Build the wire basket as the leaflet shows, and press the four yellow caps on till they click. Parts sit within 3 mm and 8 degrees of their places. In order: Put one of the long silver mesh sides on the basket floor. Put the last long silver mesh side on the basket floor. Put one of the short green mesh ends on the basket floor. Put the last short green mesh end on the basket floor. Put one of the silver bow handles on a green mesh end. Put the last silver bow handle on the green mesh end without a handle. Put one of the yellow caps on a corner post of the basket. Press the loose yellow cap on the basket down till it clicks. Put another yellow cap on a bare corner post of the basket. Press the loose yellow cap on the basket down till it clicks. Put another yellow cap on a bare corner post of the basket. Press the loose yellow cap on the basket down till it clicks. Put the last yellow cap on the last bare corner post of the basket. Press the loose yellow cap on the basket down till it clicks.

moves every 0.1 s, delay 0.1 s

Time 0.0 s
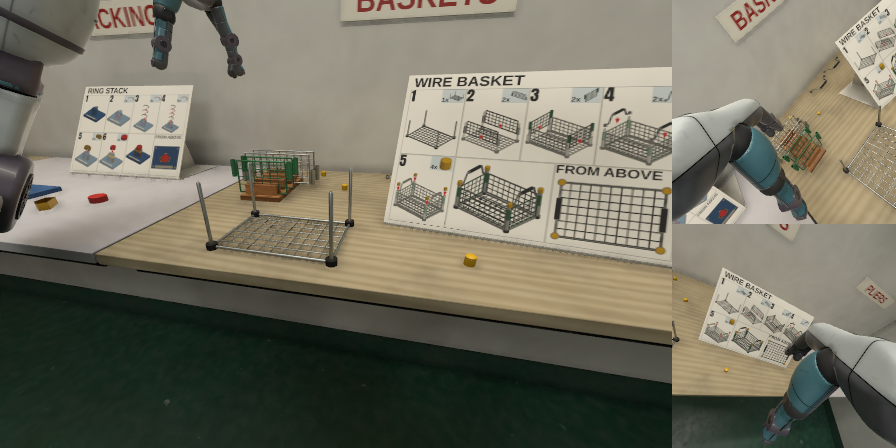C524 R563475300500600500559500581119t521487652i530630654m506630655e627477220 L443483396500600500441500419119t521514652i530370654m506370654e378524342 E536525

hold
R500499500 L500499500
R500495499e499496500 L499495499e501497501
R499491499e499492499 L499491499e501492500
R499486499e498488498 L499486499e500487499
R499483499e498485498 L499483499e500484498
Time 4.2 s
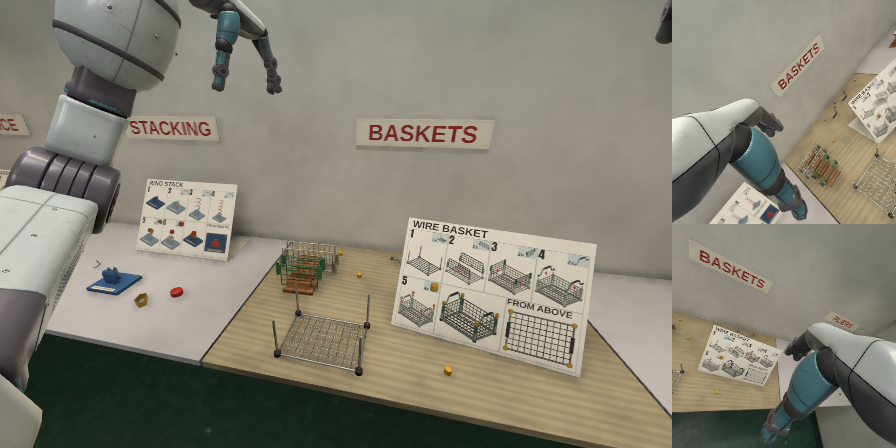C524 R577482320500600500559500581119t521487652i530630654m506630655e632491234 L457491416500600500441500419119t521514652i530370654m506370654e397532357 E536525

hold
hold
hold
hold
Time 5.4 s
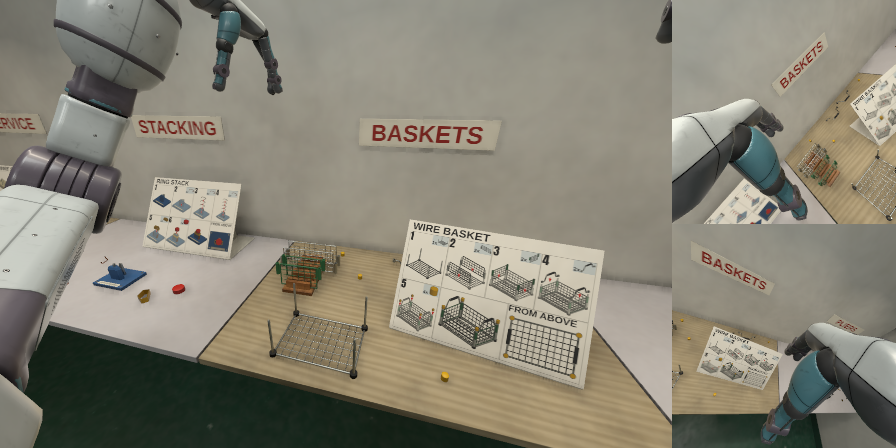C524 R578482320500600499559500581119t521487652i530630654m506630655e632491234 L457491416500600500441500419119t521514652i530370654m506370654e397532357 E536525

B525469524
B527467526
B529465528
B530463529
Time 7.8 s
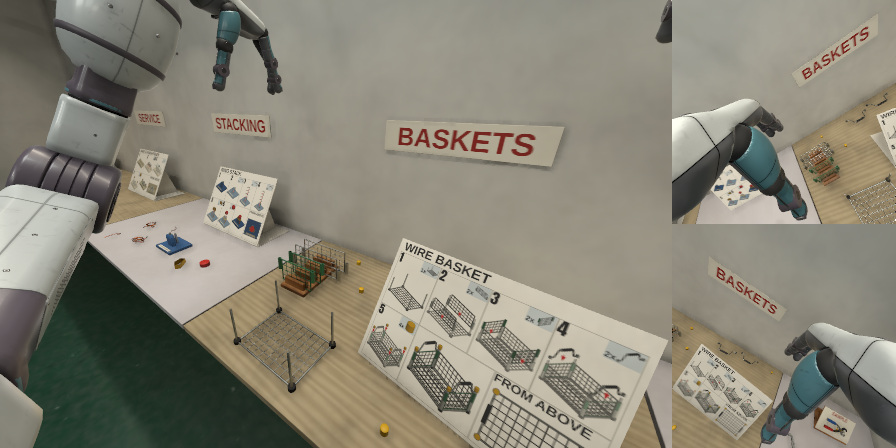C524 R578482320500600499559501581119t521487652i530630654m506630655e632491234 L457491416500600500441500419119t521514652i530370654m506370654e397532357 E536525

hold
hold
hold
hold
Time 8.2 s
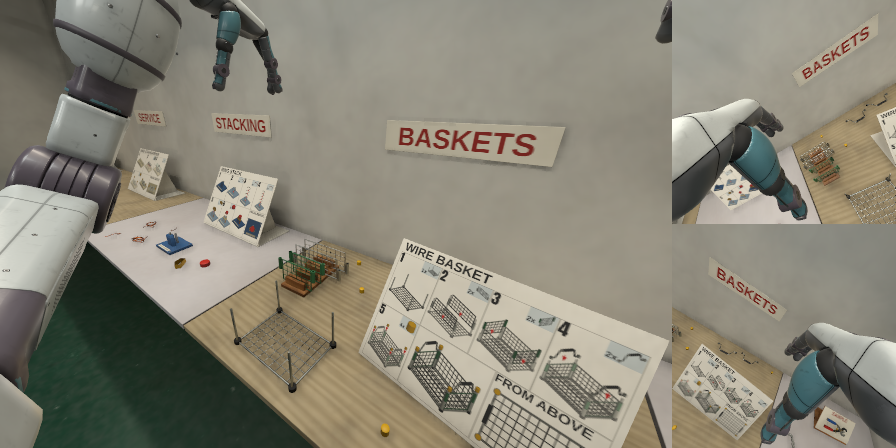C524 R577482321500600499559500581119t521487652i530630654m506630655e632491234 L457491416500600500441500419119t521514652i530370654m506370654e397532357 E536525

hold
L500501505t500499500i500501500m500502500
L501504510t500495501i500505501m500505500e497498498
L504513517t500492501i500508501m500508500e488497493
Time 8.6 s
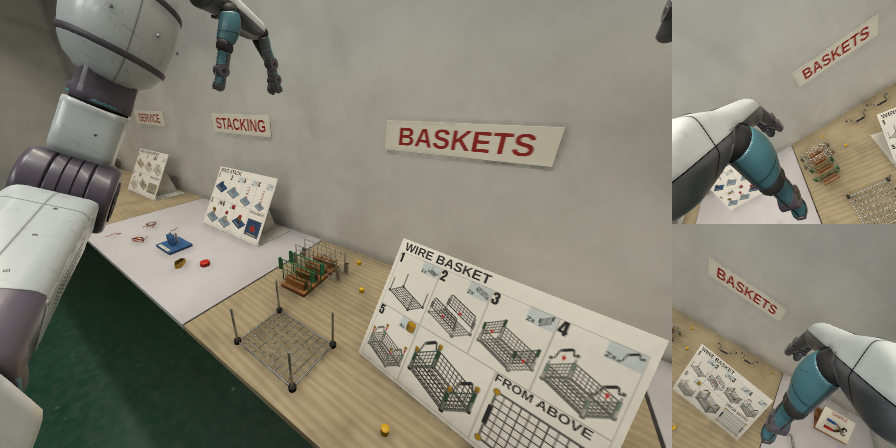C524 R577482320500600500559500581119t521487652i530630654m506630655e632491234 L457491417500600500441500419119t521513652i530371654m506370654e398532357 E536525

L505524522t500490501i500509501m500510500e483500491
L506534527500501500500t500490500i500510500m500511500e487508494
L508541529t500490500i500510500m500511500
L511545530500501499500t500490500i500510500m500511500
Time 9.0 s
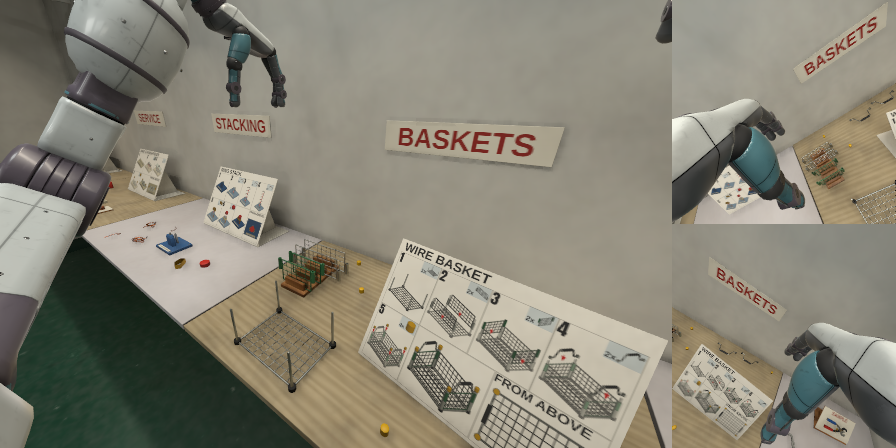C524 R577482320500600500559500581119t521487652i530630654m506630655e632491235 L459500425500600500441500420099t522502653i530383655m506382654e393532355 E536525

L512545528t500489500i500510500m500511500
L513545526t500489500i500510500m500511500
L514545524501501500500t500489500i500510500m500510500
L514546523t500490500i500510500m500510500
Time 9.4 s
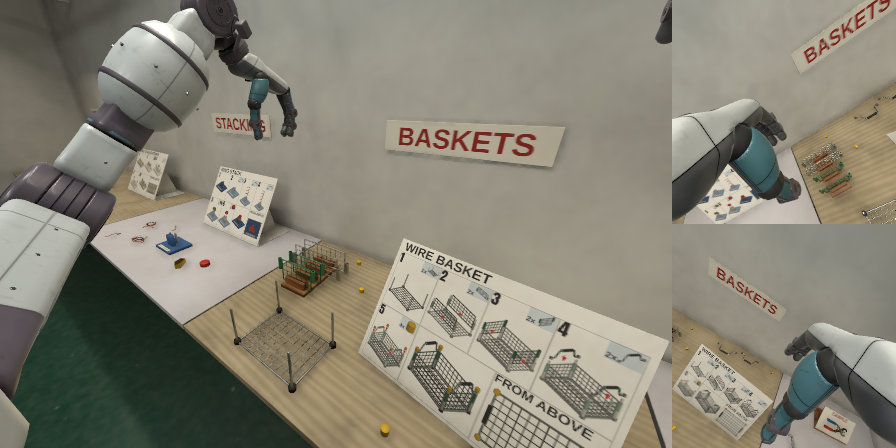C524 R578482321500600499559500581119t521487652i530630654m506630655e632491234 L464519437500600499440499420072t522489653i530396655m506396654e392539355 E536525

L515546523t500491500i500511500m500511500
L515547523500501499500t500491500i500511500m500511500
L516547522t500491500i500511500m500511500
L516547520501501500500t500491500i500511500m500511500
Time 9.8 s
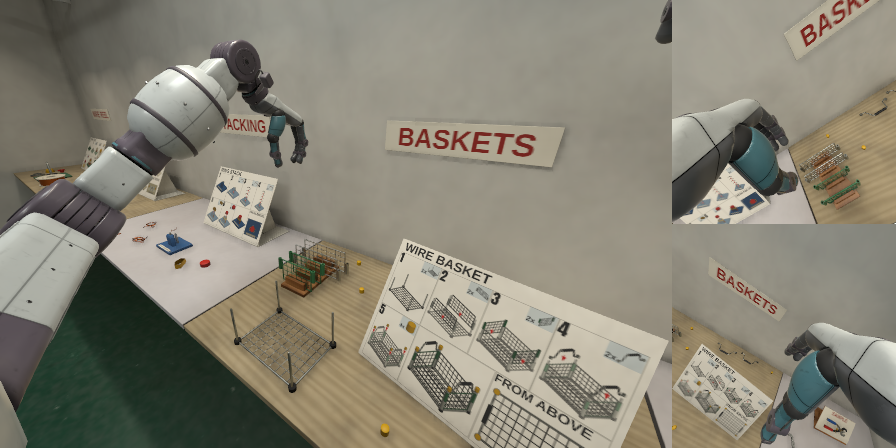C524 R578482321500600500559500581119t521487652i530630654m506630655e632491234 L470538447500600499439499421047t522477653i530410655m506410655e393546356 E536525

L517546519501501500500t500490500i500507500m500510500
L517546518t500490500i500507500m500505500
L518547518t500499499i500504499
L518548517501501500500t501489497i500512497m500505498e508514503
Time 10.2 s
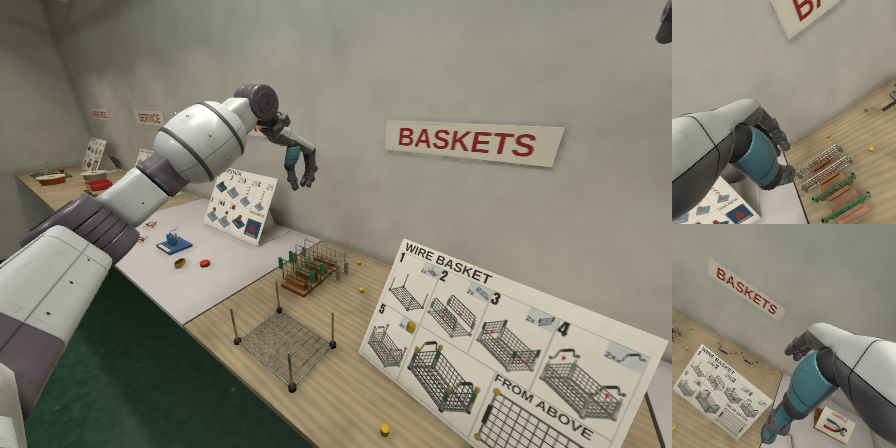C524 R578482321500600500559500581119t521487652i530630654m506630655e632491234 L477558455500600499438499422023t522465653i530421655m506422655e396553357 E536525

L518548515t500499500i500501500m500502500e508513503
L519547513t499499501e510516503
L520548512500501499500t499502501i500498501e512518503
L520548510t501489497i500507497m500504498e511516503
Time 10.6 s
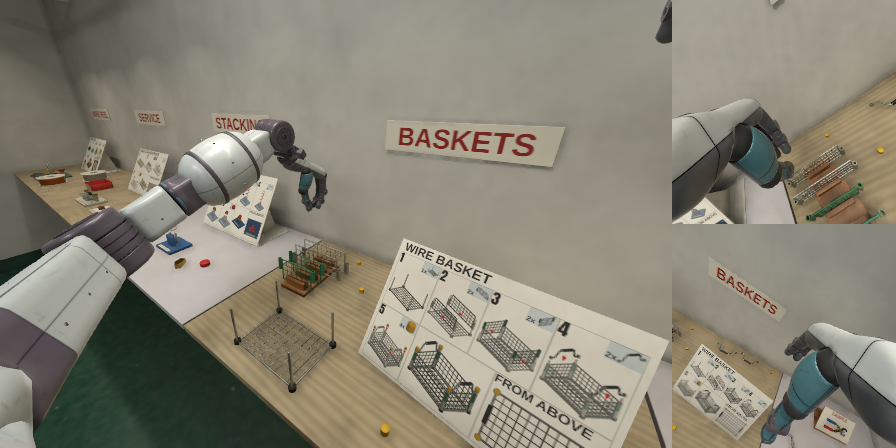C524 R578482321500600500559500581119t521487652i530630654m506630655e632491234 L485578462500600500437500423016t522461653i530425654m506424654e401559359 E536525

L520548508501501500500t500499500i500499500m500499500
L517546505
L515541502m500498501
L509532499
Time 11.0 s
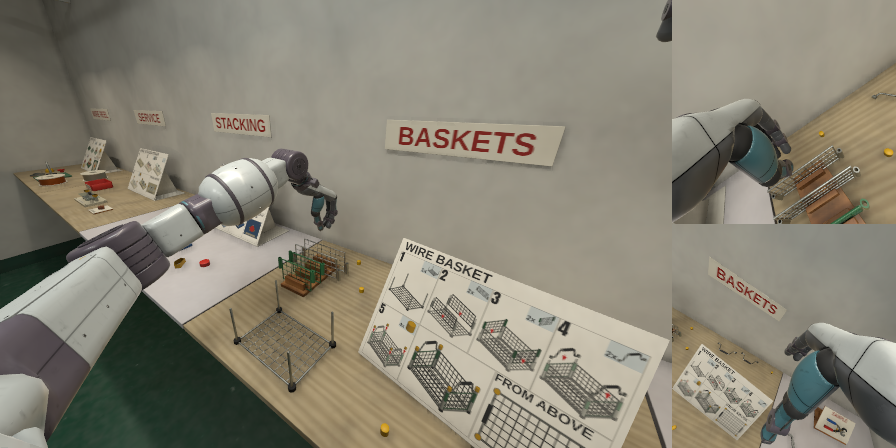C524 R577482320500600499559500581119t521487652i530630654m506630655e632490234 L493598465500600500436500424014t522459652i530425654m506424654e406566360 E536525

L504522499
L501511500
hold
hold
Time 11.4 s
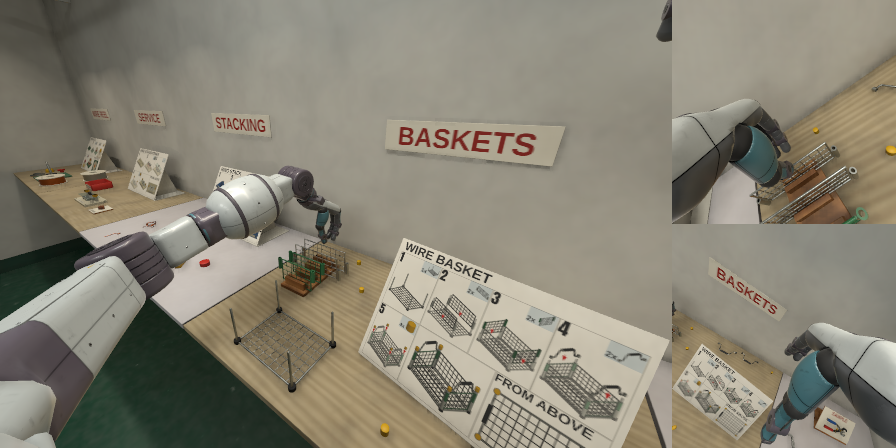C524 R577482320500600500559500581119t521487652i530630654m506630655e632490234 L496608465500600500436500423016t521460653i530424655m506424654e407570359 E536525

hold
L499506499
L497512498
L497517499
L498518500
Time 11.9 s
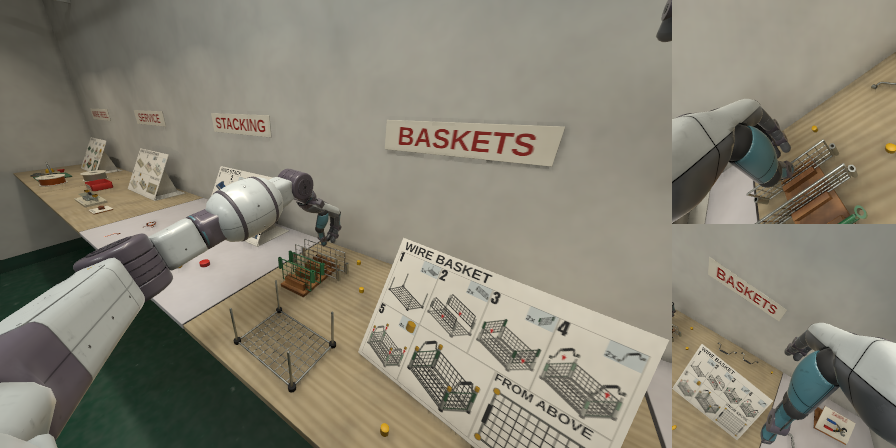C524 R577482320500600500559500581119t521487652i530630654m506630655e632491234 L495611465500600500436500423016t521460653i530424655m506424654e406571359 E536525

L499518500
L500514500
L500508500
L500503499
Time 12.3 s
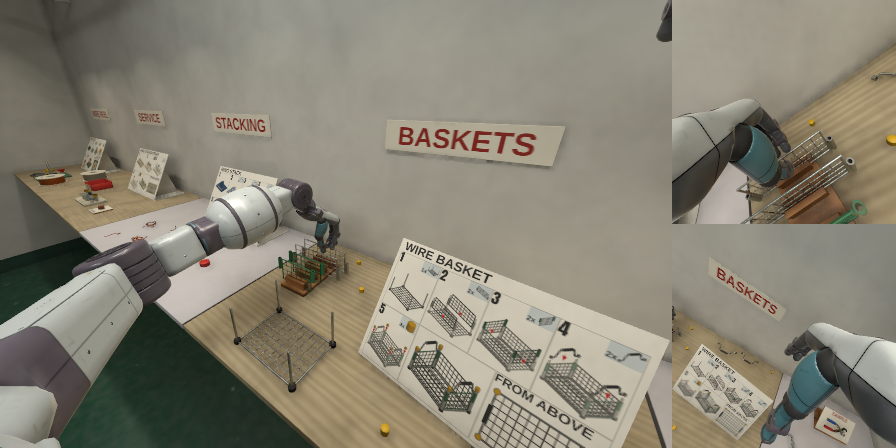C524 R577482320500600500559500581119t521487652i530630654m506630655e632490234 L495618464500600500436500423016t521460653i530424655m506424654e405574358 E536525

hold
Lt500499500i500502500m500502500
Lt500495500i500505500m500505500
Li500505500
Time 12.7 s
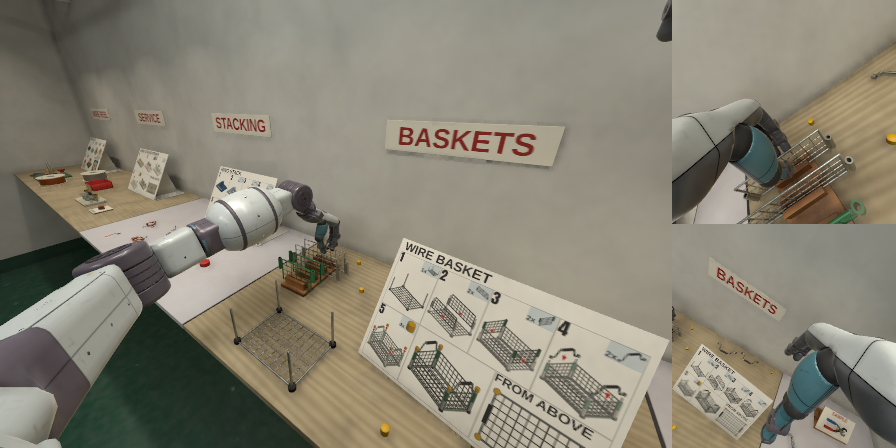C524 R577482320500600500559500581119t521487652i530630654m506630655e632491234 L495618464500600500436500423016t521460653i530424655m506424654e405574358 E536525

Lt500496500i500505500m500505500
Lt500496500i500505500m500505500
Lt500496500i500506500m500505500
Lt500496500i500505500m500505500
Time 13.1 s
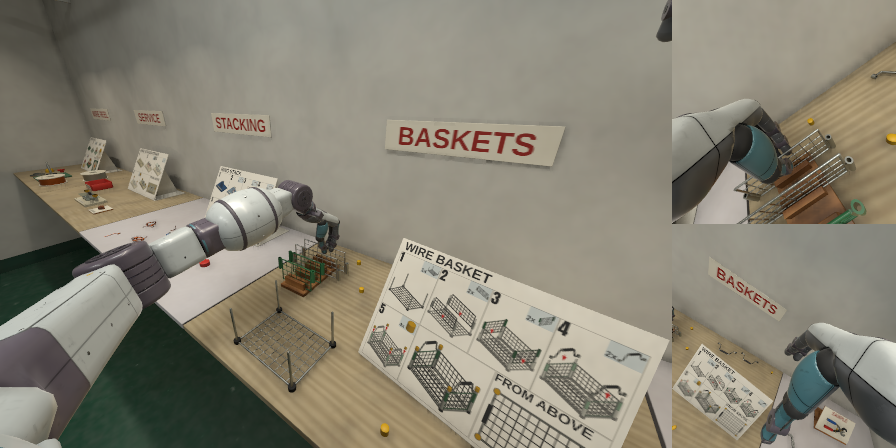C524 R577482320500600499559500581119t521487652i530630654m506630655e632490234 L495619464500600500436500423004t522455653i530430655m506431655e405574358 E536525

Lt500500499i500502500m500501500
Lt500497498i500503498m500500499
Lt500493498i500505498m500501499
L500499500t501491498i500506498
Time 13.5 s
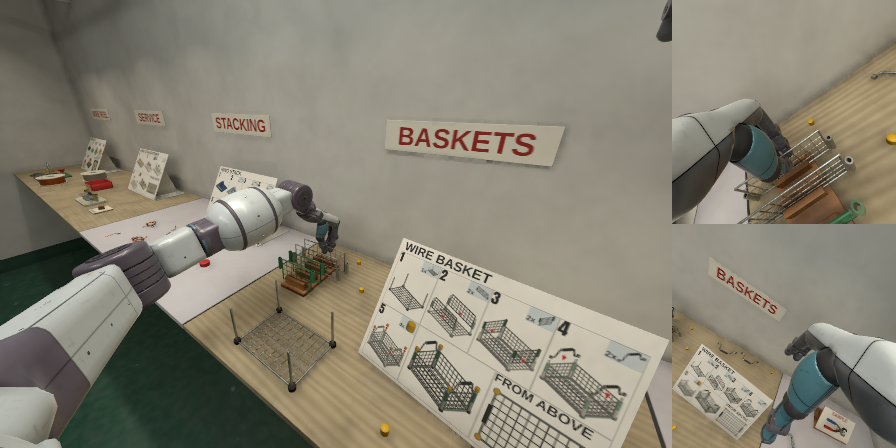C524 R577482320500600500559500581119t521487652i530630654m506630655e632490234 L495618464500600500436500423000t522454653i530433655m506434654e405574358 E536525

L500494500i500505498m500501499e500493502
L500488500t500492497i500507497m500502499e500492502
L500481500500501500500
L500478500t499493498
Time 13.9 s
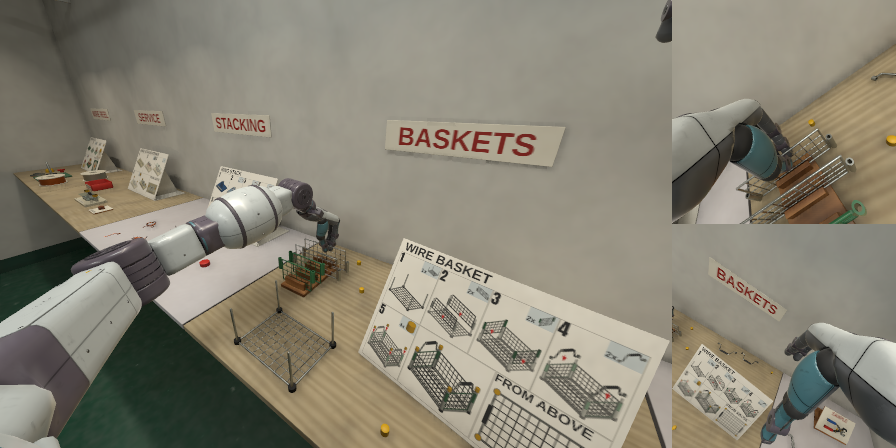C524 R577482320500600500559500581119t521487652i530630654m506630655e632491234 L495617464500600500436500423000t523451653i530434654m506436653e405572358 E536525

L500478500
L500484500
L500491500i499504499m500503499
hold
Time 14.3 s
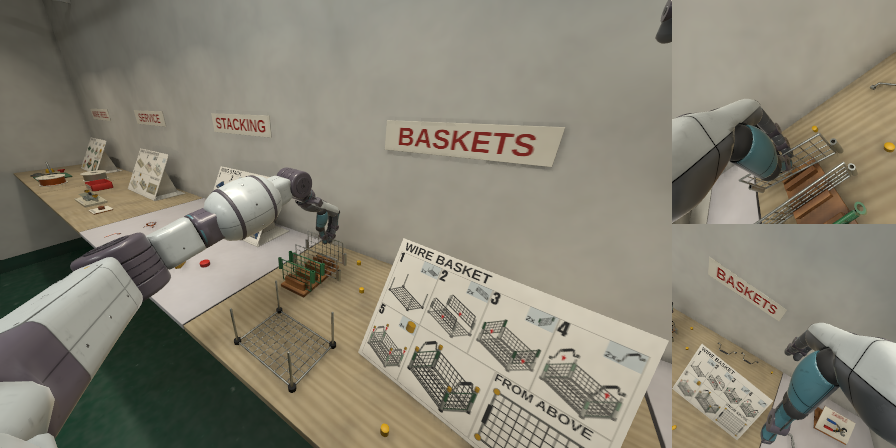C524 R578482321500600500559500581119t521487652i530630654m506630655e632491234 L495608464500600500435500424000t522451653i530436654m506435654e405570359 E536525

hold
hold
L500491500
L500481499
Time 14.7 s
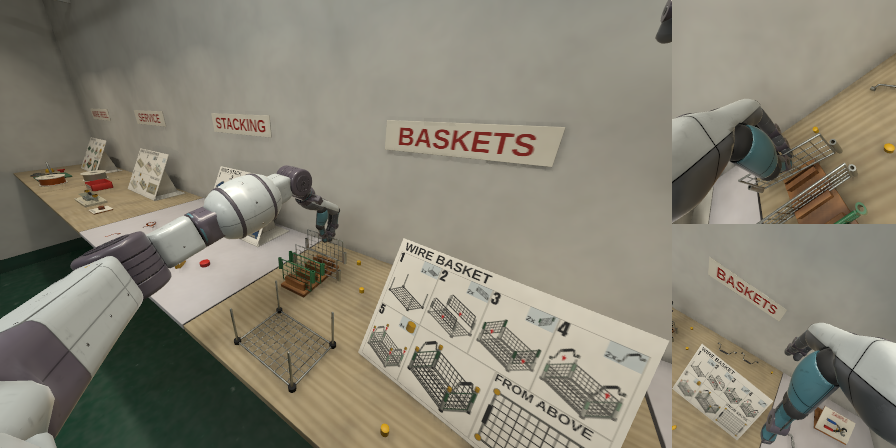C524 R578482321500600499559500581119t521487652i530630654m506630655e632491234 L495608464500600500435500424000t522451653i529436654m506435654e405570359 E536525

L501469493500499500500
L500464485
L499465471502498501500i500503499m501504498
L497473457503498501500e467487487
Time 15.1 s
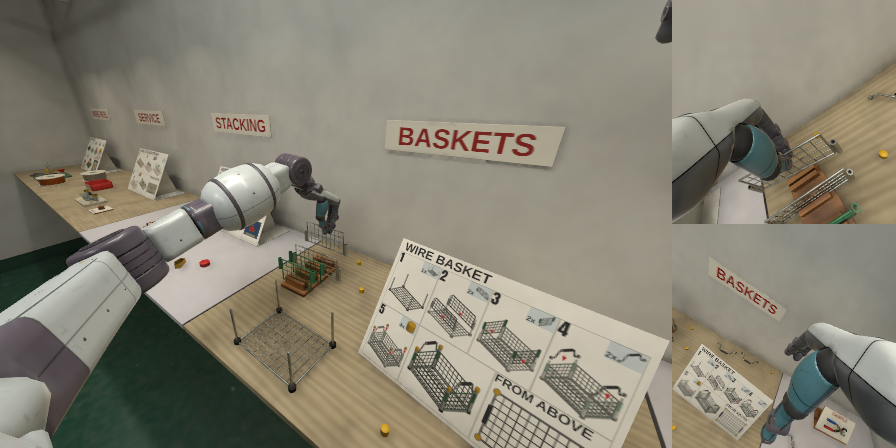C524 R577482321500600499559501581119t521487652i530630654m506630655e632491234 L495596461500600500436500423000t522451653i529436654m506435654e404567359 E536525

L495483448502497501500e461488482
L493489445502497501500e461488480
L494494444501498501500
L493497445501498501500
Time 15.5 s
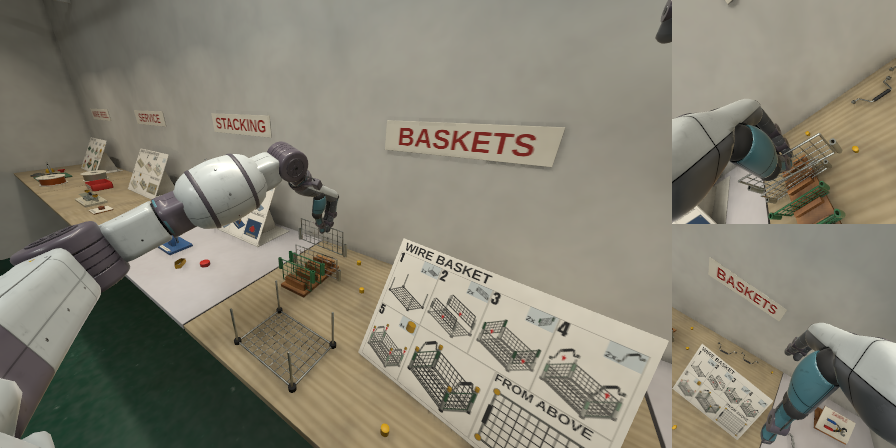C524 R577482320500600500559501581119t521487652i530630654m506630655e632491234 L493588442499600505439503421000t522451653i529436654m506435654e389562352 E536525

L493499445501498500500
L492500444501498500500
L491501444501498501500
L491502444500498501500
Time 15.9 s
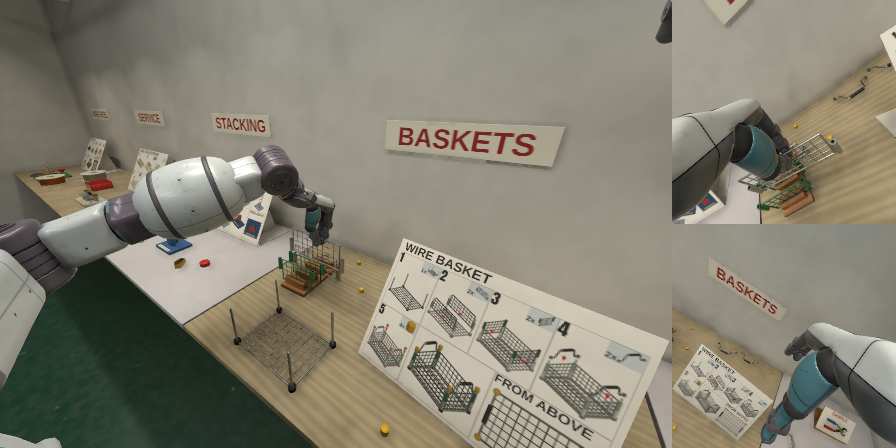C524 R578482321500600499559501581119t521487652i530630654m506630655e632491234 L490587418498600509442506419000t522451653i529436654m506435654e374556343 E536525

L491502448500498501500
L492503453500498501500
L493506466t498493498m500505498
L495508478500500500500
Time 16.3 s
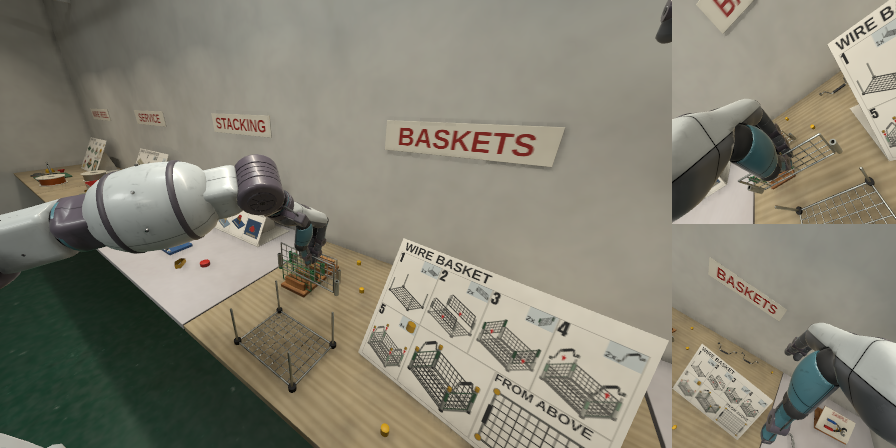C524 R578482321500600499559501581119t521487652i530630654m506630655e632491234 L487587397496599511444507417000t522451653i529436654m506435654e364549334 E536525

L498506490
L500502497499500500500
hold
L500500501
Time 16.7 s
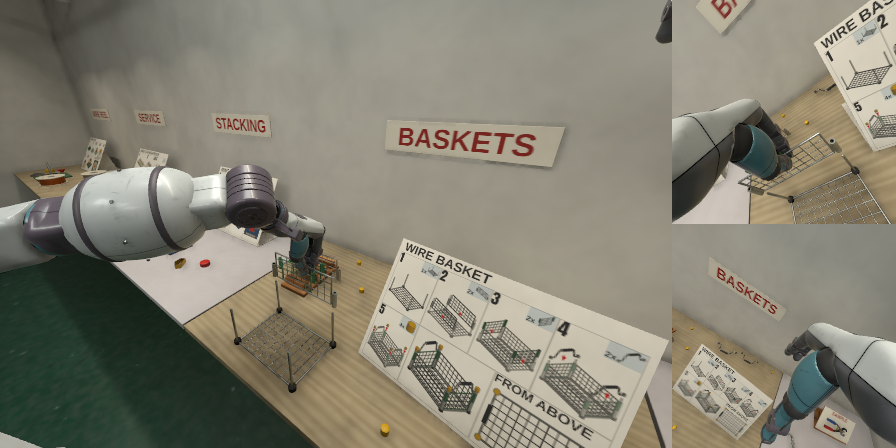C524 R577482320500600500559500581119t521487652i530630654m506630655e632491234 L485590391496599511444507417000t522451653i529436654m506436654e361547331 E536525

hold
hold
L498504498500502499500
L497508498500503498500
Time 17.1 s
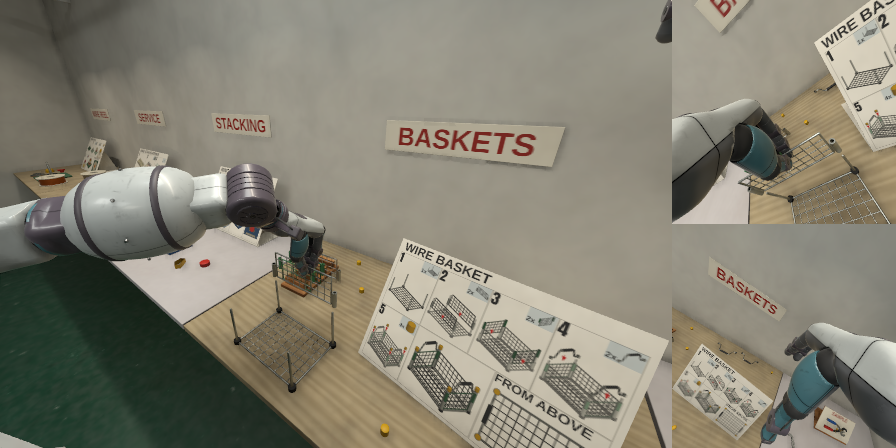C524 R577482321500600499559500581119t521487652i530630654m506630655e632491234 L485590391496599510444507417000t522451653i529436654m506436654e361547331 E536525

L497509498500503498500
L498508499
L499508499
L500507500
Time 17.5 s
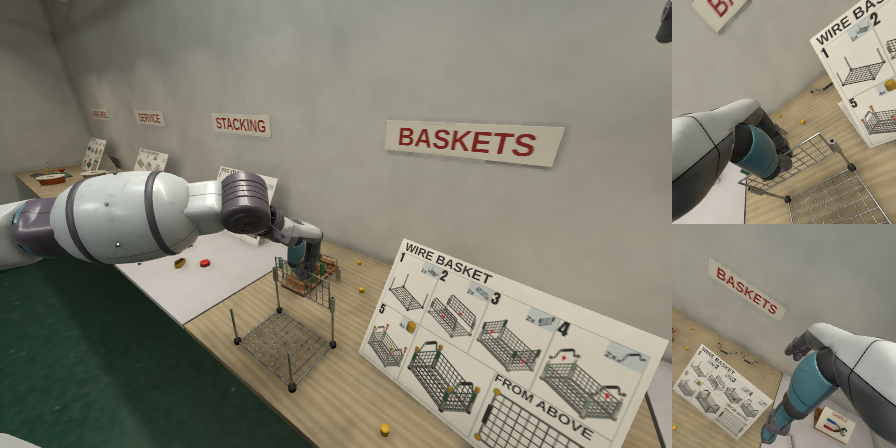C524 R577482321500600500559500581119t521487652i530630654m506630655e632491234 L484593390499599511441508419000t522451653i529436654m506436654e359545328 E536525

L500504500
hold
hold
L500508500
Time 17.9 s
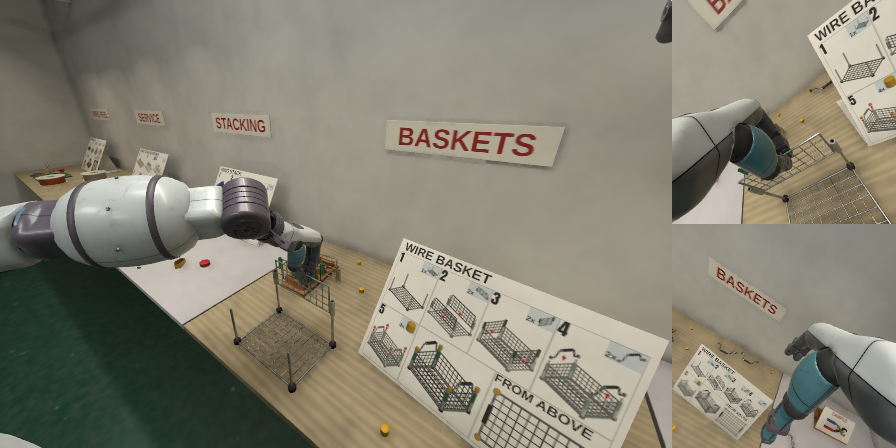C524 R578482321500600499559500581119t521487652i530630654m506630655e632491234 L484595390499599510441508419000t522451653i529436654m506436654e359545328 E536525

L501518500501500500500
L501528500
L500532500
L500534500
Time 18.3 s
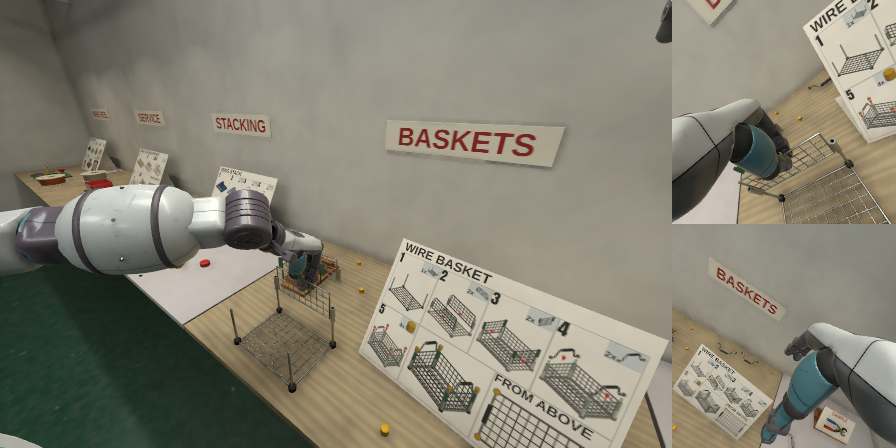C524 R577482321500600500559500581119t521487652i530630654m506630655e632491234 L484602390499599511441508419000t522451653i529436654m506436654e359546328 E536525

L500534500
L501528500
L501521500t499495498i500502499m500503498
L500511500t500498500i500501500m500501500
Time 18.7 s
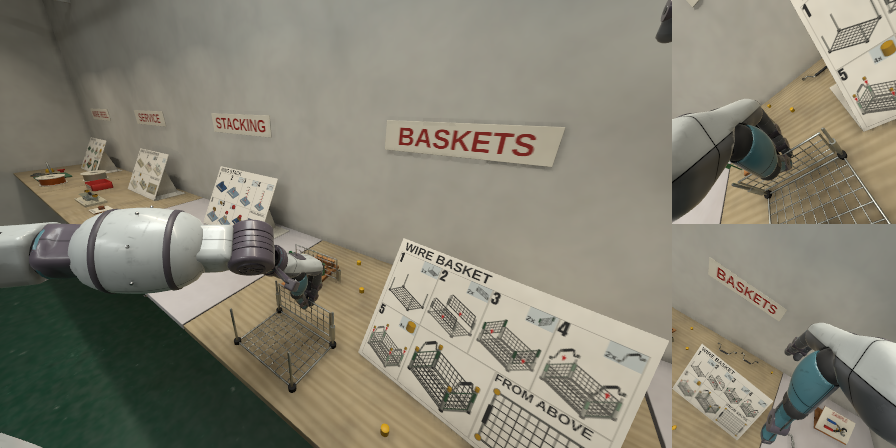C524 R577482321500600500559500581119t521487652i530630654m506630655e632491234 L485616390499599511441508420000t522451653i529436654m506436654e360548329 E536525

Lt500501500i500499500m500499500
hold
Lt500501500i500499500m500499500
Lt500501500i500499500m500499500
Lt500503500i500497500m500496500
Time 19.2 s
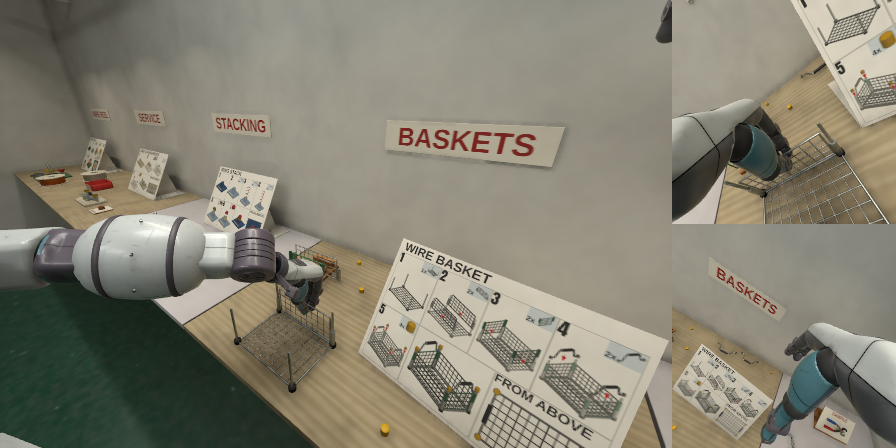C524 R577482321500600500559500581119t521487652i530630654m506630655e632491234 L485618390499599511441508419000t522453653i529434655m506435654e360549329 E536525

Lt500508500i500492500m500491500
Lt500508500i500491500m500490500
hold
Lt500501500
